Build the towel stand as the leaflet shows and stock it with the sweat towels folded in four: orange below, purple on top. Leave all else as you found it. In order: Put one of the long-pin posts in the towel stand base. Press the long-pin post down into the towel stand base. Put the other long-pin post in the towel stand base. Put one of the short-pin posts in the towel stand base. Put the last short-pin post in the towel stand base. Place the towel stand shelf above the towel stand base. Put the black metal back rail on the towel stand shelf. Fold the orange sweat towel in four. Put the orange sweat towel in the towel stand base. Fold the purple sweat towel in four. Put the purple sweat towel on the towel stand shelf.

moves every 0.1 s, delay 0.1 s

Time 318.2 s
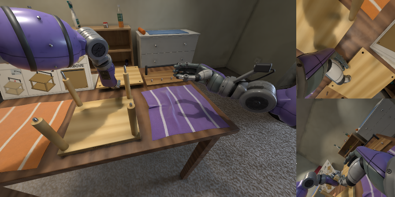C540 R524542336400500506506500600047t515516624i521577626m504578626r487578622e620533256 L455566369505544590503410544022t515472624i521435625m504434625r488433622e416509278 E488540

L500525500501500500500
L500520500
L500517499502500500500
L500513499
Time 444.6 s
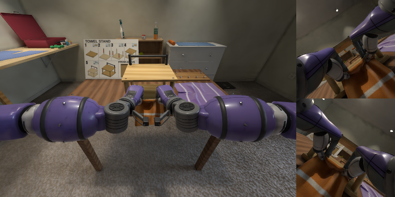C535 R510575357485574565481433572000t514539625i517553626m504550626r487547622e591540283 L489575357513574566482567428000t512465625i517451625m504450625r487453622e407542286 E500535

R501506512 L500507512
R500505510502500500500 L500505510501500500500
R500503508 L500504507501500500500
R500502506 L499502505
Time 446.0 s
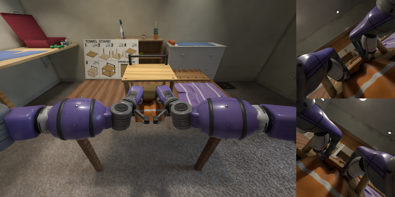C535 R509578365486572568482430569000t514539625i517553626m504550626r487547622e588543285 L489578365511572569482570430000t512465625i517451625m504450625r487453622e410545288 E500535

R499501508 L500501508
R499501508 L499501508
R500501508 L500500507
R500501507 L500501507
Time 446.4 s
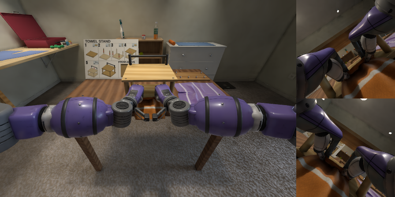C535 R509579369487572568481430569000t514539625i517554626m504550626r487547622e586543286 L488579369511572569483569430000t512465625i517451625m504450625r487453622e411546288 E500535

R501501506 L500501507
R501501505e497497502 L499500506501500500500
R500500504 L499500504
R500499503 L500500503
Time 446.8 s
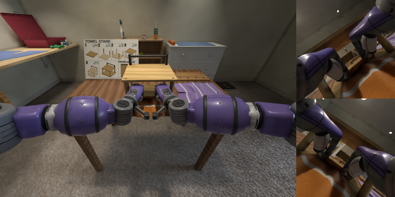C535 R509579371487572568481431569000t514539625i517554626m504550626r487547622e585543286 L488579371511571569483570431000t512465625i517451625m504450625r487453622e412546289 E500535

R500500502
hold
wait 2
Ri501504501m501504500r500504500
hold
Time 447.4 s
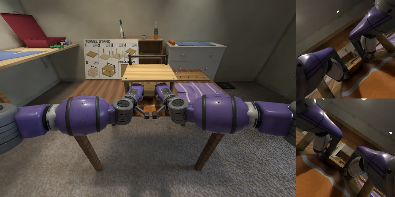C535 R509579372487572568481430569000t514539625i517554626m504550626r487547622e584543287 L489579371511571569483570431000t512465625i517451625m504450625r487453622e412546289 E500535

Ri502504501m501504500r500504500
Ri502504501m500504500r501504500
Ri502504501m500504500r501504500
Ri501504501m500504500r501504500
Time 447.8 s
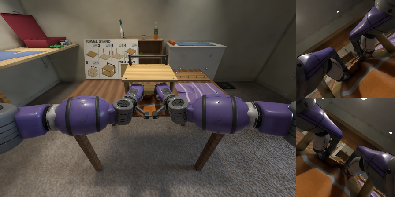C535 R509579371487572568481430569000t517550622i519566629m504559628r488552621e584543287 L488579371511571569483570431000t512465625i517451625m504450625r487453622e412546289 E500535

Ri500504500m500504499r501504500
Ri500504500m500504499r501505500
Ri500504500m500504499r500505501
Ri500504500m500504499r500506501
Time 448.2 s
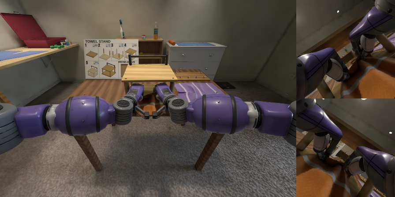C535 R509579371487572568481430569000t518558618i520574629m504566627r489558621e584543287 L488579371511571569483570431000t512465625i517451625m504450625r487453622e412546289 E500535

Ri500504500m500504499r500506501
Ri500504500m500504499r500506501
Ri500504500m500505500r500506501
Ri500504500m500505500r500506500
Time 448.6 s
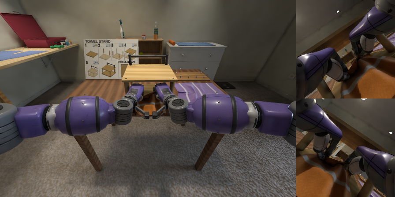C535 R509579371487572568481430569000t518562617i520579629m504572626r489565623e584543287 L488579371511571569483570431000t512465625i517451625m504450625r487453622e412546289 E500535

Ri500504500m500506500r500506500 Li502502499m500496500r500496500
Ri501504500m500506500r499506500 Li501496501
Ri501504500m500506500r499506500 Li501496501m500496500r500496500
Ri500504500m500506500r499506500 Li501496501m500496500r501496500
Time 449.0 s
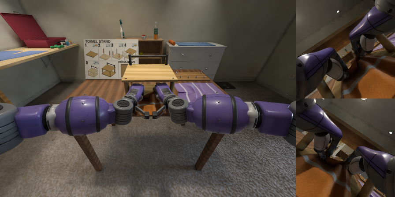C535 R509579371487572568481430569005t518563616i521585629m504580626r488574623e584543287 L488579371511571569483570431000t513458623i518443627m504444626r487449621e412546289 E500535

Ri500504499m500506499r500506500 Li502496501m500496500r501496500
Ri500504499m500506499r500507500 Li501496501m501496500r501496500
Ri500504499m500506499r500506500 Li501496500m500496499r501496500
Ri500504499r500506499 Li500496500m500496499r501495500
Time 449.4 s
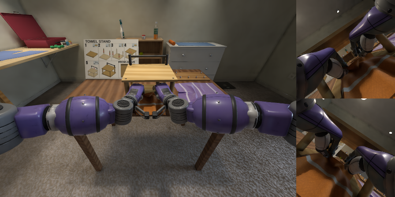C535 R509579371487572568481430569010t518563616i521589628m504586626r488581623e584543287 L488579371511571569483570431000t516449620i520434629m504437627r488445621e412546289 E500535

Ri500504499r500506499 Li500496500m500496499r501495501
Ri500504499m500501500r500506499 Li500496500m500495499r500494501
Ri500504499r500505499 Lm500495500r500494501
Ri500504499 Li500496500m500494500r500494501
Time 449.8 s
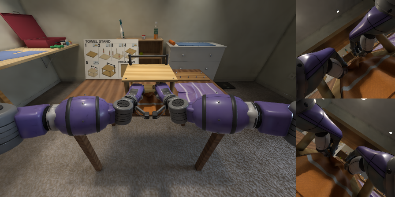C535 R509579371487572568481430569015t518563616i521594627m504590625r488588622e584543287 L488579371511571569483570431000t516446619i520431629m504432626r489439622e412546289 E500535

Li500496500m500494501r500494501
Li500496500m500494500r499494500
Li500496500m500494500r499495500
R500500497 Li500496500m500494500r500494500
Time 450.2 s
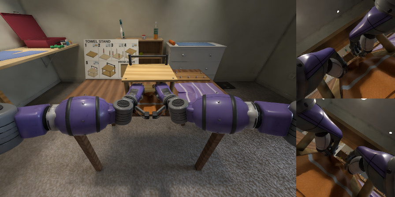C535 R509579371487572568481430569017t518563616i521598626m504590625r488591621e584543287 L488579371511571569483570431003t516445618i520429629m504424626r489431623e412546289 E500535

R501499488 Li500496500m500493500r500494500
R501498477 Li500496500m500493500r500494500
R501496468e512499492 Li500496500m500494500r499494500
R503494463499502500500e513496492 Li500496500m500494499r499494500
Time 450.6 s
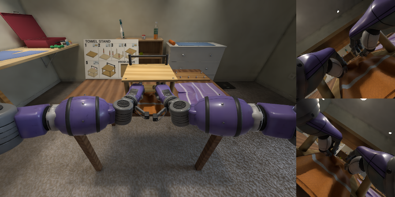C535 R509579367486572568481430569017t518563616i521598626m504590625r488591621e587543285 L488579371511571569483570431007t517443618i520426629m504416626r489424623e412546289 E500535

R511490463497506501500e515493491 Li500496500r500494500
R520488466494509501500e516491489 Li500496500m500497500r500494499
R529485471493511501500e519488486 Li500496500r500494499
R534485477493510501500e521486483 Li500496500m500499500r500494499
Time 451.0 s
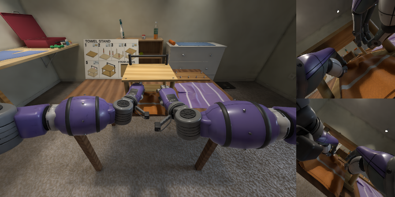C535 R514575351490574566487433573017t518563616i521598626m504590625r488591621e593541281 L488579371511571569483570431009t517441617i520423629m504410625r488416623e412546289 E500535

R536485486493508500500e523485481 Li500496500r500495499
R536485495492506500500e522484479 Li500496500e500496501
R538485500491504500500e523484475 Li500496500
R539485501491503500500e523484472 Li500496500
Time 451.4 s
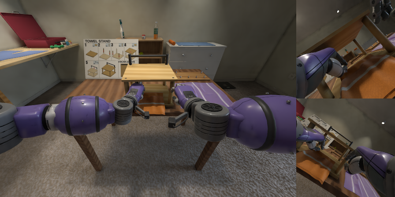C535 R529569344497581559497441581017t518563616i521598626m504590625r488591621e602534273 L488579371511571569483570431012t517441616i520418629m504409625r488410622e412545289 E500535

R542488502491502499500e522487470 Li500496500
R542488503492502500500e519489471 Li500496499
R537491503493502500500 Li500496499
R530492503494501500500 Li500496499
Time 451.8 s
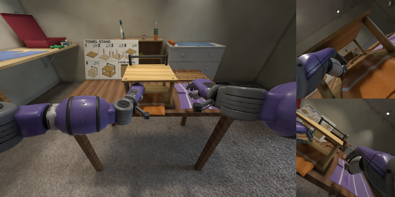C535 R546564345499587549500451587017t518563616i521598626m504591625r488591621e611529261 L488579372511571569483570431014t517441616i520414629m504409625r488409621e412545289 E500535

R523493502496501500500 L499499500i500496499
R515497501497501500500 Li501496499
R508499501 Li501496499
Li500496499
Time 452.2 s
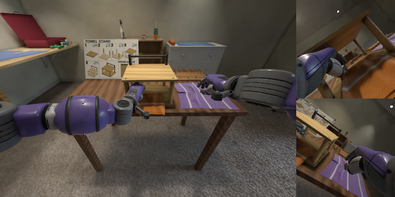C535 R556561345500591542501458591017t518563616i521598626m504591625r488591621e615528254 L488579371511571569483570431017t517441616i521409627m504409625r488409621e412545289 E500535

Li500496499
Li500497499
hold
hold
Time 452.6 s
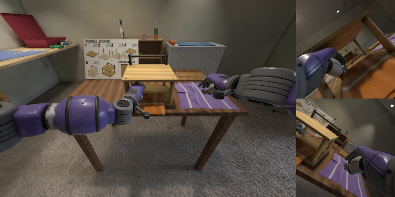C535 R557561345500591542502458591017t518563616i521598626m504591625r488591621e615528254 L488579371511571569483570431019t517441616i521404626m504409625r488409621e412545289 E500535

Li500501500
hold
R499501500
Li500501500
hold
Lt499505502i500499499m500501500r500501500
L501500500t498517508i500503499m500505500r500505500
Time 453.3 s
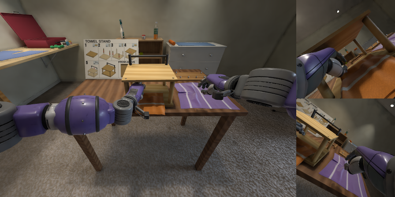C535 R556561345500591542502458591017t518563616i521598626m504591625r488591621e615528254 L488579371511571569483570431019t517441616i521405626m504409625r488409621e412545289 E500535

L503500499500499499500i500504500
L506500498501499499500i500506500m500505500r500505500
L509499498502498499500t500503501i500506500m500505500r500505500
L509499499503498498500i500505500m500505500r500505500
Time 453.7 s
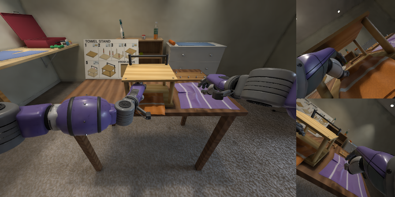C535 R556561345500591542502458591017t518563616i521598626m504591625r488591621e615528254 L490579371511571570484571431029t515457624i521410625m504415625r488415621e413546289 E500535

L509499499503498498500i500505500m500505500r500505500
L508499499502498498500i500506500m500505500r500505500
L509499499502498498500i500505500m500505500r500505500
L510500500502498499500i500505500m500505500r500505500
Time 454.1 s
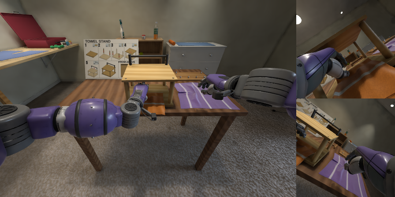C535 R556561345500591542502458591017t518563616i521598626m504591625r488591621e615528254 L494578370511568573489574433023t515457624i521417625m504421625r488421621e417548291 E500535

L511501501502498499500t500502500i500505500m500505500r500505500
L510501502502498500500i500505500m500505500r500505500
L509501503502498500500i500505500m500505500r500505500
L507501503502498500500t500503500i500505500m500505500r500505500e511500504
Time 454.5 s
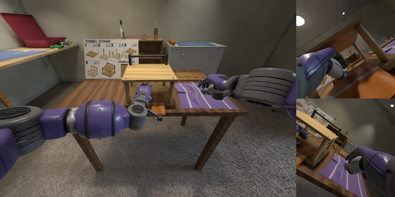C535 R556561345500591542502458591017t518563616i521598626m504591625r488591621e615528254 L498578371509565575491576435018t515458624i521423625m504428625r488428621e421551292 E500535

L506501504t500503500i500505500m500505500r500505500
L503502504501499500500t500503500i500505500m500505500r500505500
L501503504t500503500i500505500m500505500r500505500
L500504504t500503501i500505500m500505500r500505500
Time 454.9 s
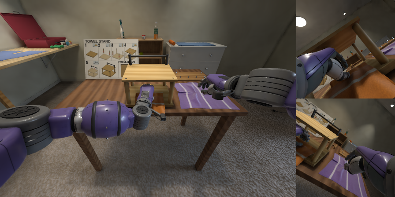C535 R556561345500591542502458591017t518563616i521598626m504591625r488591621e615528254 L500579373508564576492577436015t515461624i521430625m504434625r488434621e425551293 E500535

L500503503t500503501i500505500m500505500r500505500
L500502502i500505500m500505500r500505500
Li500505500m500505500r500505500
Li500505500m500505500r500505500
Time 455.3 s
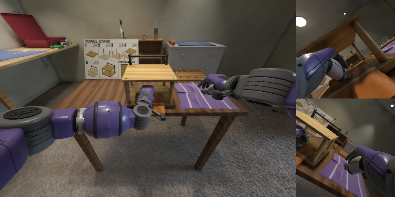C535 R556561345500591542502458591017t518563616i521598626m504591625r488591621e615528254 L500580374508564576493577436011t515464625i521436625m504440625r488440622e426552293 E500535

Lt500501500i500505500m500505500r500505500
Li500505500m500505500r500505500
Li500505500m500505500r500505500
Li500505500m500505500r500505500
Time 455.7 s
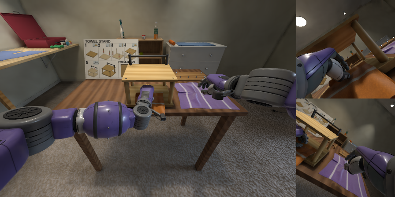C535 R556561345500591542502458591017t518563616i521598626m504591625r488591621e615528254 L500580374508564576493577436004t515464624i521442626m504447626r488447622e426552293 E500535

L500501500i500506500m500505500r500505500
L500503501i500506500m500505500r500504500
L500503502i500506499
L500503503t500499500i500502499m500501499
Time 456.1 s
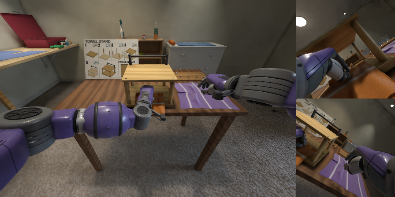C535 R556561345500591542502458591017t518563616i521598626m504591625r488591621e615528254 L500581374508564576493577436000t515462624i521449626m504453626r488452622e426552293 E500535

R500500500 L500503506t501493498i500504498m500502498
L500502509t501487496i499507497m500504498
L500501512t502482493i499511495m500506497
L500500514m501505497
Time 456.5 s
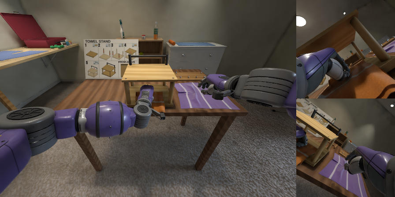C535 R556561345500591542502458591017t518563616i521598626m504591625r488591621e615528254 L500581377508564576493577436000t515459623i521450625m504454625r488453622e427552293 E500535

L499500513m501505497
L500500511e505496502
hold
L500499502
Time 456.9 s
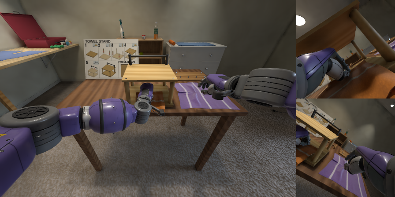C535 R556561345500591542502458591017t518563616i521598626m504591625r488591621e615528254 L500581382508564576492577436000t515457623i522450625m504455624r488453622e430552294 E500535

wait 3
L500501501
L500503501
L501503501
L500502502
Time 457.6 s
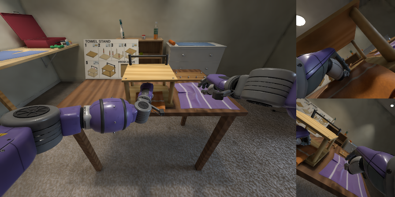C535 R556561345500591542502458591017t518563616i521598626m504591625r488591621e615528254 L500582382508564576493577436000t515457623i522450625m504455624r488453622e430552294 E500535

L500501505500501500500
L500501509
L500500513499501500500
L500500516499502500500
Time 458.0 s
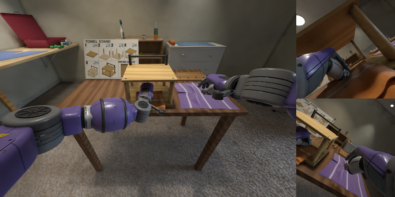C535 R556561345500591542502458591017t518563616i521598626m504591625r488591621e615528254 L500582384508564576492577436000t515457623i522450625m504455624r488453622e431552295 E500535

L499500517500502500500
L499500518500502500500
L499500518500502500500e509496503
L499500517500502500500
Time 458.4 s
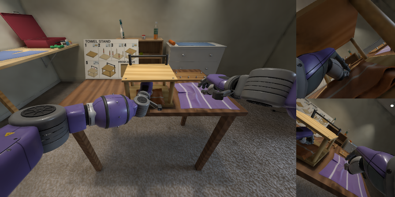C535 R556561345500591542502458591017t518563616i521598626m504591625r488591621e615528254 L500582392510565575490576436000t515457622i522450625m504455624r488453622e434552295 E500535

L498500516499502500500
L499499514
L500499512500501500500
L500500509500501500500
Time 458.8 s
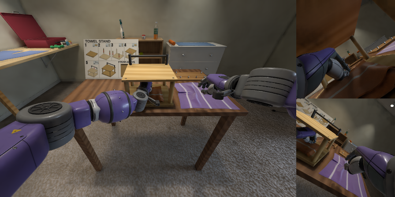C535 R556561345500591542502458591017t518563616i521598626m504591625r488591621e615528254 L499582399512566575489576435000t515456622i522450625m504456624r488453622e439551296 E500535

hold
hold
L500500500
hold
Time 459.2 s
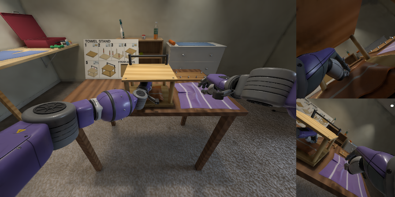C535 R556561345500591542502458591017t518563616i521598626m504591625r488591621e615528254 L500582401513566574488576436000t515456622i522450625m504456624r488453622e440551296 E500535

hold
L500497500
L500494500
L500491499
L500491495
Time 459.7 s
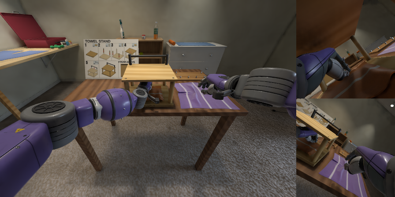C535 R556561345500591542502458591017t518563616i521598626m504591625r488591621e615528254 L500580400513566574488575435000t515456622i522450625m504456624r488453622e439550296 E500535

L500493487501499500500
L500497479502499500500e484498497
L499499469501498500500e479498496
L499499462m501500498r500496500e477499495
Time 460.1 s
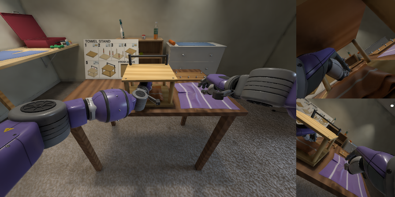C535 R556561345500591542502458591017t518563616i521598626m504591625r488591621e615528254 L499578394512564576489577437000t515456622i522450625m504456624r488453622e435549296 E500535

L500501459500498500500e478502494
L500502459e482503494
L500502458500498500500e483504494
L499500457e485503494
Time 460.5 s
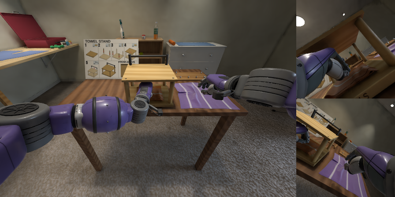C535 R556561345500591542502458591017t518563616i521598626m504591625r488591621e615528254 L499578376510564576491577437000t515456622i523450625m505453623r488449622e425549294 E500535

L499501458500498500500e488504494
L498499460499498500500e490503495
L496497462496498501500e490500496
L491494463493497501500e489495496
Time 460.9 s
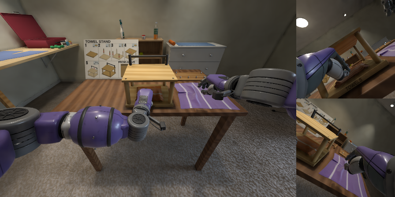C535 R556562345500591542502458591017t518563616i521598626m504591625r488591621e615528254 L498577357508566575493576435000t515456622i523450625m505453623r488449622e418551291 E500535

L484488467491496501500e485490495
L478485471489496501500e481486494
L474483475487496501500
L473482479486496501500
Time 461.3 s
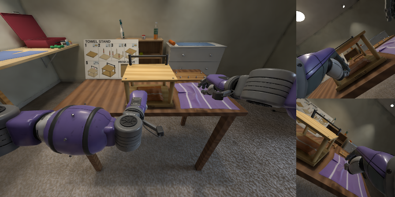C535 R556561345500591542502458591017t518563616i521598626m504591625r488591621e615528254 L490573345504574567495567426000t515456622i523450625m505453623r488449622e413547289 E500535

L476483484487497501500
L478486488489497501500
L484489492492498501500
L488492496495498500500e491489495
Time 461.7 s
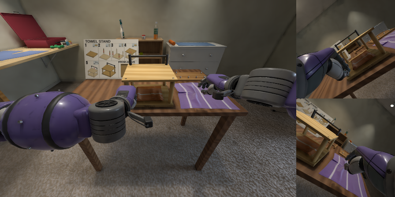C535 R556561345500591542502458591017t518563616i521598626m504591625r488591621e615528254 L480567338500585553498553415000t515456622i523450625m505453623r488449622e404541285 E500535

L494496499497499500500
hold
L500499500
hold
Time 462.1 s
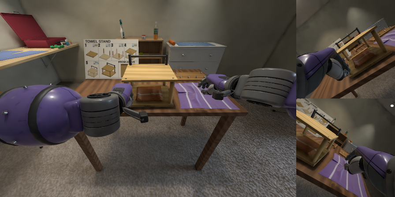C535 R556561345500591542502458591017t518563616i521598626m504591625r488591621e615528254 L478565337500587550499550413000t515456622i523449625m505453623r488449622e402538284 E500535

hold
B500498500
B501495500
R501500500 B502491500
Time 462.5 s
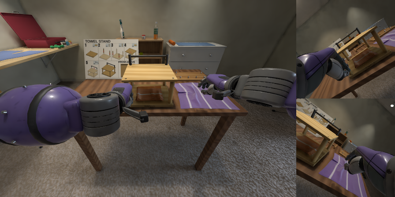C535 R557561345500591542502458591017t518563616i521598626m504591625r488591621e615528254 L478565337500587550499550413000t515456622i523450625m505453623r488449622e402538284 E500535

B502486500
B503482500
B504479500
B504476499
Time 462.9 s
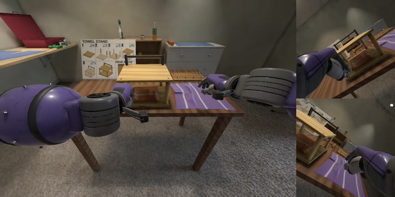C535 R557561345500591542502458591017t518563616i521598626m504591625r488591621e614528254 L478565337500587550499550413000t515456622i523450625m505453623r488449622e401538284 E500535

B504473499
B505470500
B506468500
B506465500
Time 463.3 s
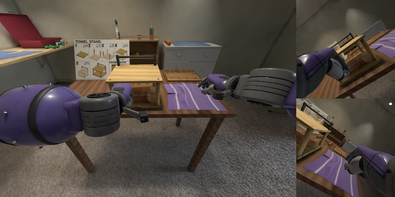C535 R557561345500591542502458591017t518563616i521598626m504591625r488591621e615528254 L478565337500587550499550413000t515456622i523450625m505453623r488449622e402538284 E500535

B506464499
B506463499
B507461499
B507461500
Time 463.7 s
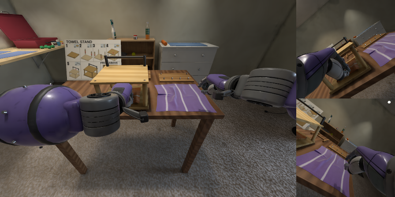C535 R557561345500591542502458591017t518563616i521598626m504591625r488591621e613528254 L478565337500587550499550413000t515456622i523449625m505453623r488449622e400538283 E500535

B507461500
B506460500
B506462499
B506463499
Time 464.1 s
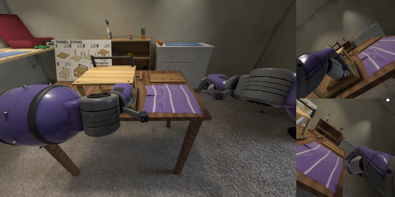C535 R557561345500591542502458591017t518563616i521598626m504591625r488591621e613528254 L478565337500587550499550413000t515456622i523450625m505453623r488449622e400538283 E500535

B506464499
B506466500
B506469500
B505471500
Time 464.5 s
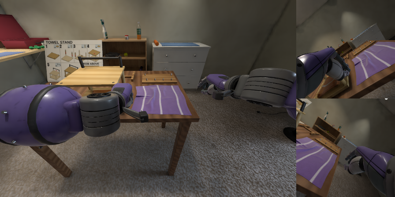C535 R556561345500591542502458591017t518563616i521598626m504591625r488591621e613528254 L478565337500587550499550413000t515456622i523450625m505453623r488449622e400538283 E500535

B504474500
B504477500
B503480499
B503484499
